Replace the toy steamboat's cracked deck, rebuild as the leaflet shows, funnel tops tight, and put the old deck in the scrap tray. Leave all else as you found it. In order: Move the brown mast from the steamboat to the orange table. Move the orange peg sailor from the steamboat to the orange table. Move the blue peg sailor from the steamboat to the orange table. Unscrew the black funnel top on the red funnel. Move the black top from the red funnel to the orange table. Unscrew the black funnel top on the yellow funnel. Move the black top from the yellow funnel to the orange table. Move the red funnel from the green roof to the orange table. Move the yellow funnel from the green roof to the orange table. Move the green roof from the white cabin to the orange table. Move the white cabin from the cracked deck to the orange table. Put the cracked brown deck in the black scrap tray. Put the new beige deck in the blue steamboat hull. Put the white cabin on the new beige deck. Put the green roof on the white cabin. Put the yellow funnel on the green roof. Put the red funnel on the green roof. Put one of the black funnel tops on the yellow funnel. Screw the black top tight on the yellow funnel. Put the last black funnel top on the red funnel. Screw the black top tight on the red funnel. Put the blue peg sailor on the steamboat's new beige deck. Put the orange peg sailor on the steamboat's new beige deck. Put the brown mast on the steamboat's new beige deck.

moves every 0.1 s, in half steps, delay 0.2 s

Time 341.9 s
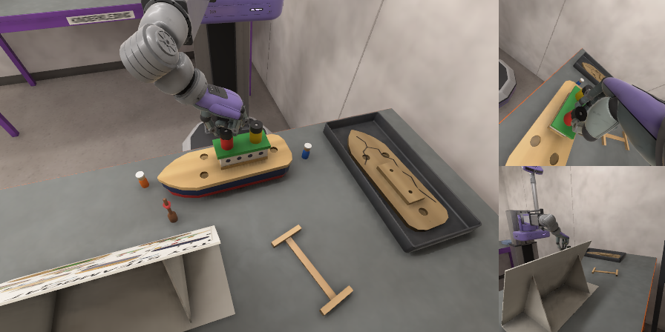C552 R488604354499600500599501510021t515529622i524564623m506566623r492529571l484530562e463553373

R498498500498612500500r500499496l500501498
R498498500498612500500i498489497r500499496
R498498502498612500500r500500496l501501499
R498498502498614502500
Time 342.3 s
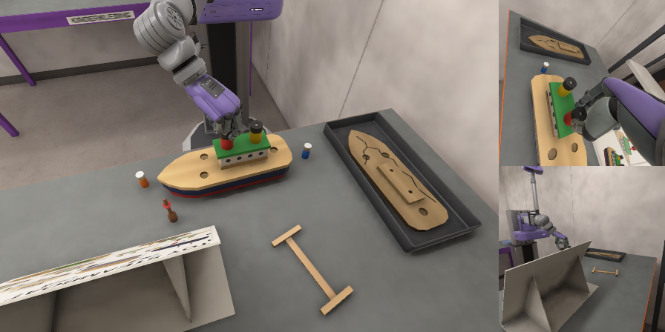C552 R488604354500600501578501438021t515529622i524563623m507566623r492528567l483530558e466553393

R498498502498614502500
R496498501498612502500
R496498501500612502500
R496498501500612502500
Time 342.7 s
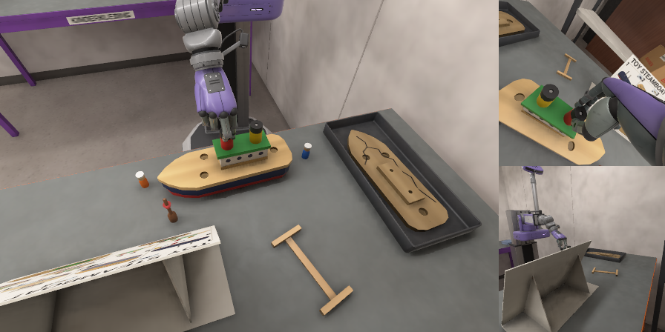C552 R488604354501600501511500401021t515529622i524564623m507566623r492528566l484531557e480552406

R496500501500614502500
R496498501500614502500
R496498501500614502500
R496500501502614502500
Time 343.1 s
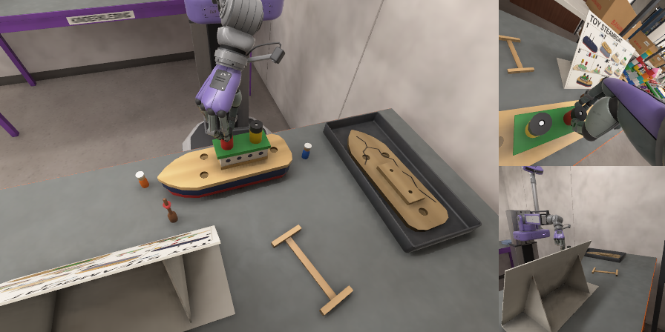C552 R488604354501600500439501421021t516529622i524564623m507566623r492528566l484531557e496552403

R496500501502614502500
R496498501502612500500
R496498501502602500500
R498498502502592500500
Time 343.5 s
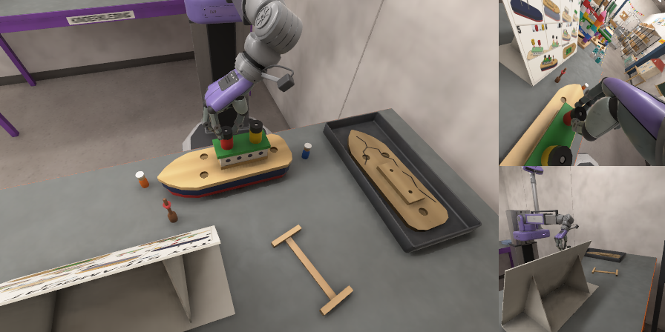C552 R488604354500600499401500487020t516529622i524563623m507565623r492528566l484531557e508553386

R497498504502578500500
R497498504502564500500t503517494i498491498m499491497r500500497l500500499
R497498504502548498500t503514495i498493498m499492497
R500500502500534498500t504515495m499491497
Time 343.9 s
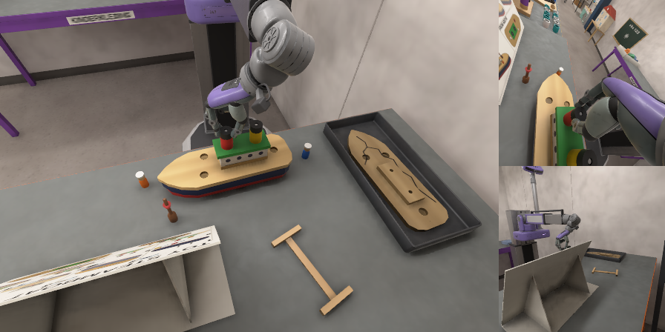C552 R488604354499600499409500542020t514529622i524563623m507566623r492528565l484531557e509553371

R499498504500518498500t505517494i498492498m499490496l500500501
R499498504t505520493i498491498m499489496
Rt505521493i498490498r499501499
hold
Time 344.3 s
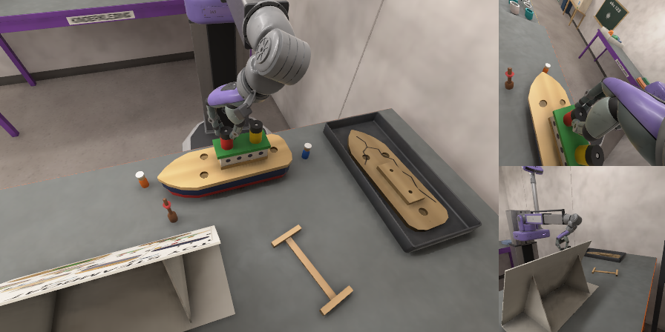C552 R487604354500600500417500555021t514528622i524562623m506566623r492528564l483531556e507553366

R499498504500500500500
Rt503511497i499495499m500495498r500500499
R501500504t500501500i500501500m500501500r500499500l500500499
Rt500500499l500500499
Rt500500499i500502500m500501500l501500500
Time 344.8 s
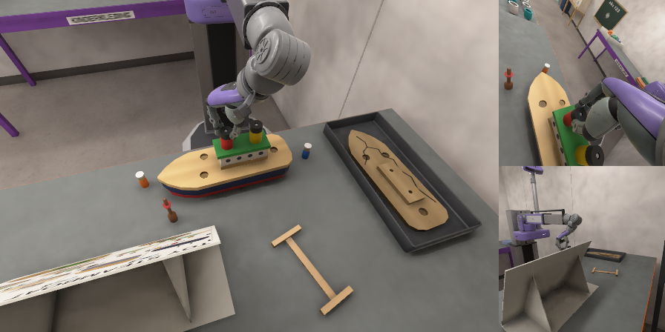C552 R487604354499600500417499556022t514527622i524562623m506566623r492529564l483531556e507553366

R500502502t500500499m500501500l500500501
Rt500499500i500501500m500502500
Rt500496500i500507500m500505500l500500501
Rt500492501i500515500m500508500r500500503l500501505
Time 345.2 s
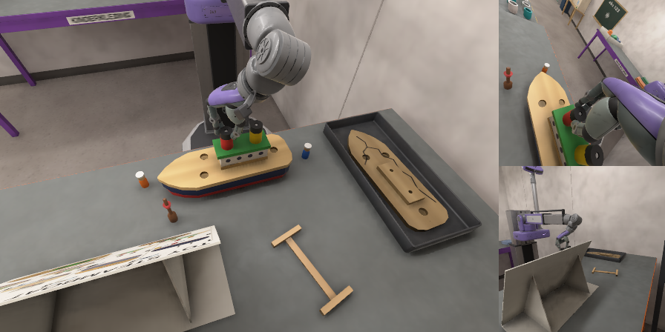C552 R488604354499600500417500556025t514526621i524565623m506567623r492528564l482531556e508553366

Rt501493500i499512499r500502507l500500505
Rt501497500i499505499r500502508l500501510
Rl500500505
R498498502500494500500r499502507l500501508
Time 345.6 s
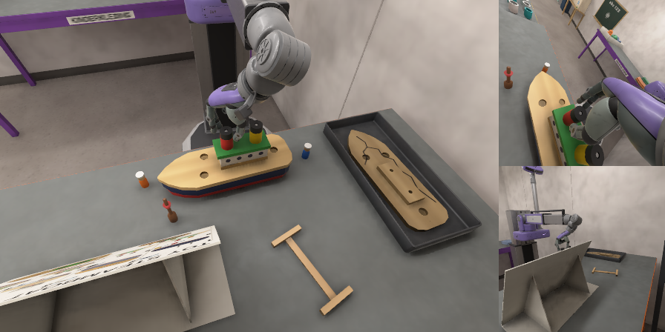C552 R488604354500600500417500555042t515519622i524577623m506575623r492529570l482531562e508553366

R498496502500460500500r499501503l500501506
R498496502500422498500r499501503
R499496504500400500500r500501502
R499496504498402500500
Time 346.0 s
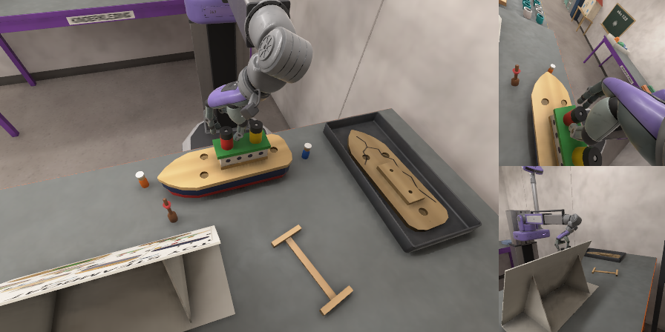C552 R488604354500600500406500533041t515520622i523576623m506575623r491531577l482532569e509553373

R499496504498434502500
hold
hold
Rt500501500i500499500m500498500
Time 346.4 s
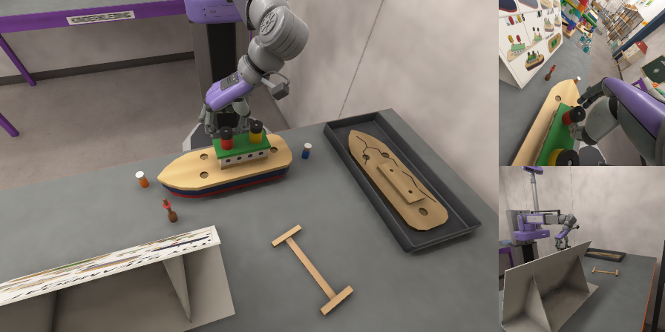C552 R488604354500600500401500487041t515520622i523576623m506575623r491532579l482532570e508553386

Rt500504500i500496500m500495500
Rm500495500
Rt500504500i500496500m500495500
Rt500504500i500496500m500495500
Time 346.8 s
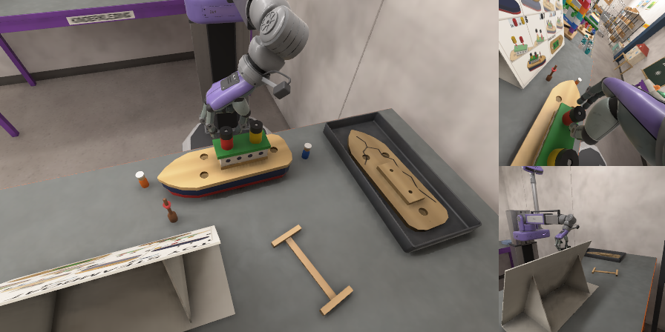C552 R488604354499600500401499487035t515522622i523573623m506571623r491532579l482532570e508553386

Ri500496500m500495500
Rt500503500i500496500m500495500
Rt500504500i500496500m500495500
Ri500496500m500500499
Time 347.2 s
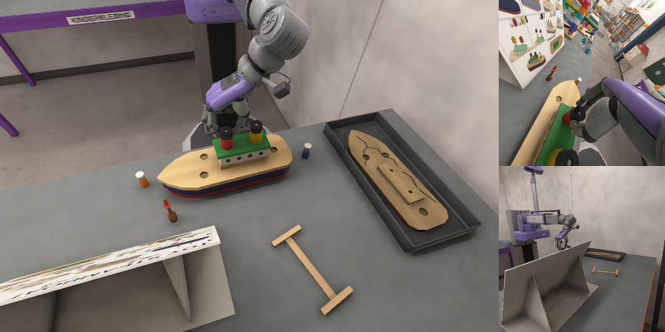C552 R488604354499600500401499487027t515526622i523568623m506566623r491532579l482532570e508553386

Rt500499500i500496500
Rt500504499i500499500m500495499r500499499
Rt501512497i499495499m500491498r500499496l501500497
Rl502499496
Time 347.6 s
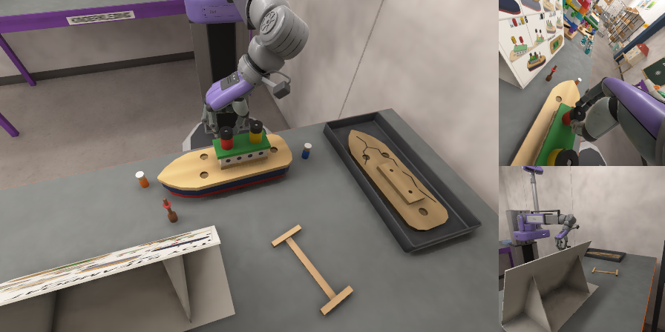C552 R488604354499600500401499487025t515526622i524566623m506566623r491532579l482532570e508553386

Rt501514496i499494499m500492497r500499496
Rt501514495i499494498m500491496r500499496l502499496
Rr500499496l501499496
Rm500491497r500499496
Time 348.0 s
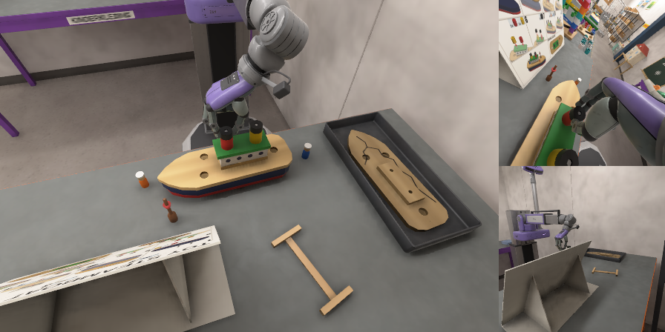C552 R488604354499600500401499487022t515528622i523566623m506565623r492530575l483531566e508553386

Rr500499496l501499496
R498498500500520498500t501514496r500499496l501500497
R498498500500556498500
R498498500500576500500t502515496i499493499r500499496l500501498
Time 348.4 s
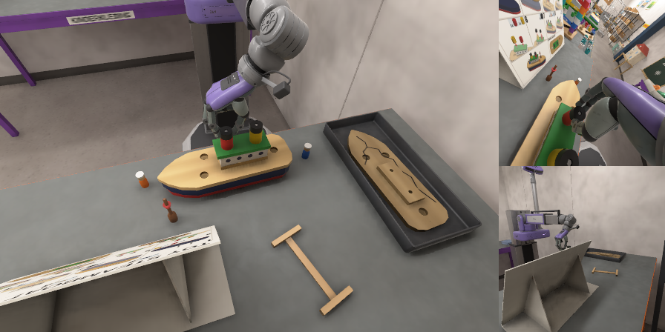C552 R488604354500600500400500491022t515528621i523566622m506564623r492529570l484530561e509553385

R500498500500572500500t504517494i499492498m499490496r500499496
R498498500500558500500t507519493i499492498m499489495r500500496l500501498
R498498500502544500500i499491498r500500496
R498498500502528500500t510518493
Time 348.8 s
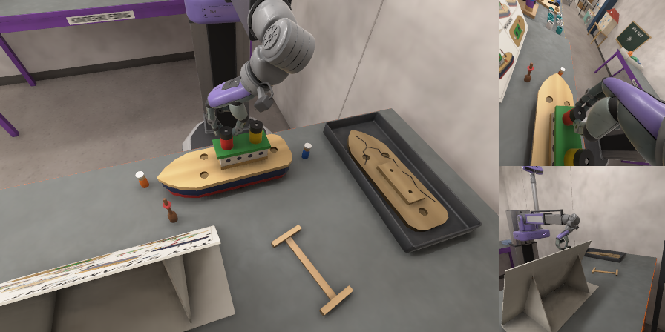C552 R488604354500600499407500537020t510530621i524565622m506564623r492528567l483531558e509553372

Rr500500497
hold
Rt512518494
hold
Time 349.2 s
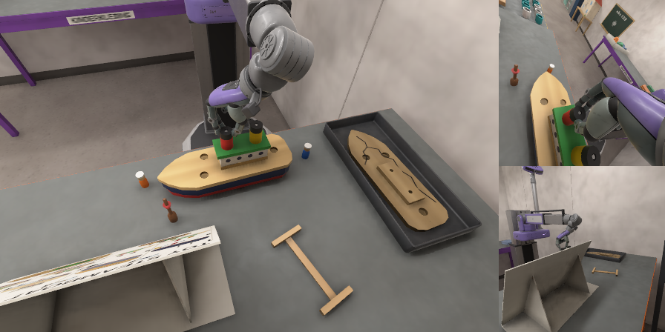C552 R488604354499600500412499547019t510530621i524565622m506564623r492528565l483531557e509553369

Rt509514496i498493499m500491497
Rt503505499i499498500m500497499r500500499
R496500499498502498500t499500500i500501500m500501500r500500501
Rt499500500r499500500
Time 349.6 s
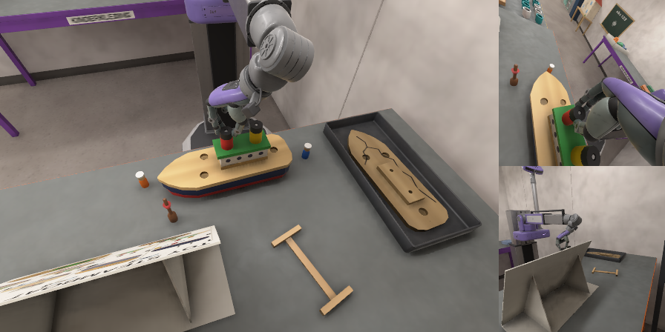C552 R488604354499600500412499547020t510529621i524565623m506564623r492528565l483531557e509553369

Rt500499500m500501500r500500499
R498500500500500500500i500501500m500501500r500500499
Rt502497500i500503500m500503500
Rt503493500i500507500m500509500r500500503l500500503
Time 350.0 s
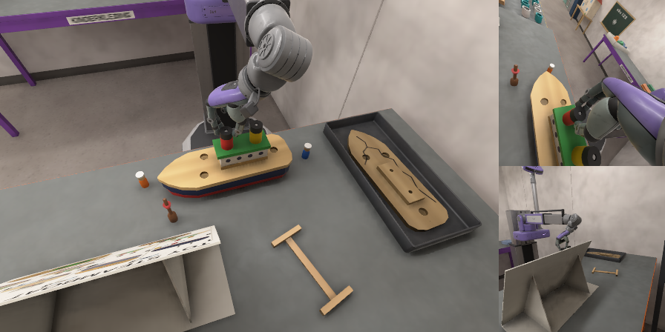C552 R488604354500600500412500548024t509527621i524566623m506566623r492528565l483531557e508553369

Rt505491500i500509500m500510499r499501505l499500505
Rt504494500i500506500r499501505l499501510
Rt503497501m500503500l499501506
Rr500501503
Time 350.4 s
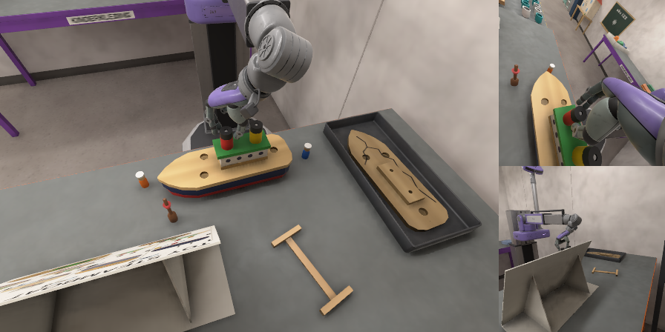C552 R488604354500600500412500548040t513520621i524575623m506575622r492529570l482531562e508553369

R498488502500490500500r500501503l500501502
R498470502500470500500t501501500r500501503l501501503
R509452506502454500500r500501503
R527436510506444499500r500501503l500501502
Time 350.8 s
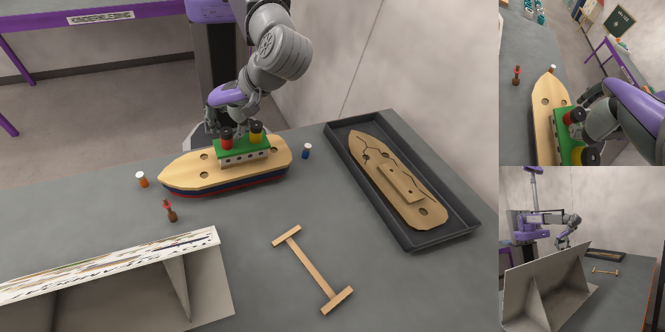C552 R488602354500600500408500540041t514519622i524575623m506576623r492530574l482532566e509551371

R548442516512434498500r500501503l500500502
R569464521518418499500l500500502
R583490526522406504500l500500503
R589504527521398505500
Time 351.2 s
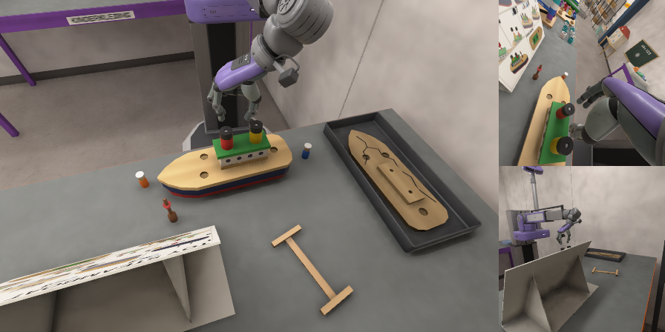C552 R497592357499600508400500496041t515520622i524575623m506576623r492531577l482532569e517543381

R591514529519398509500
R591522529518398511500
R592528531516398515500
R592536531513398518500
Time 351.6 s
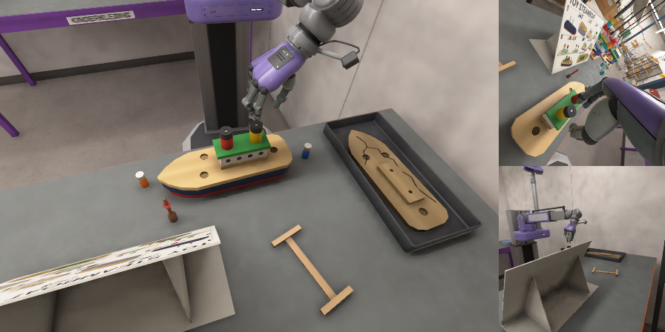C552 R515594362483597517427499432041t515520622i524575623m506576623r492532578l482532570e530545398

R590546533509400520500
R588560534505402519500
R578574533501412516500
R564590529500426514500
